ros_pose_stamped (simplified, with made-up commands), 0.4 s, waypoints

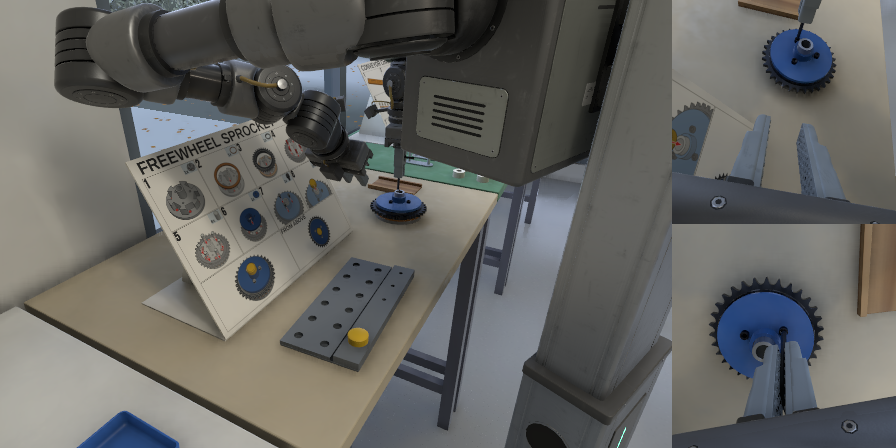R 435 -153 981, -1 0 -100, 47 -88 -1, 5. L 374 38 1030, 24 -66 -71, -94 -34 0, 24. Base. Camera -264 600 1358, 70 -56 -45, -63 -78 0
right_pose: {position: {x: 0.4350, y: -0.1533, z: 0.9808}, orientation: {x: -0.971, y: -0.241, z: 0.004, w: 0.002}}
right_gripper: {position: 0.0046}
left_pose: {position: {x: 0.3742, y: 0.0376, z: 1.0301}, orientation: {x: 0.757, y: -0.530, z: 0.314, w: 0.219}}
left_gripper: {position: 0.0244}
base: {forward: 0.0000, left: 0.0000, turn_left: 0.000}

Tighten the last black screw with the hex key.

right_pose: {position: {x: 0.4347, y: -0.1528, z: 0.9810}, orientation: {x: -0.734, y: -0.679, z: 0.004, w: 0.000}}
right_gripper: {position: 0.0003}
left_pose: {position: {x: 0.3742, y: 0.0380, z: 1.0300}, orientation: {x: 0.759, y: -0.528, z: 0.311, w: 0.221}}
